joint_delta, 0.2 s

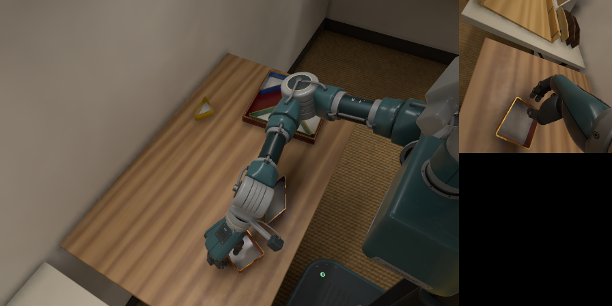R joints 76 7 -93 109 57 -66 38, 357 203 51, -5 -13 -99, 37 92 -14, 20, tips 15 29 124, 24 65 126, 6 64 125, -10 40 66, -21 39 60. Torso joints 650. Camera 167 436 908, 35 -47 -81, -83 -56 -3

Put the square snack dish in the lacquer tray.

R499501499500499501500501t500501500i500500500m500501500r500500500l500500500
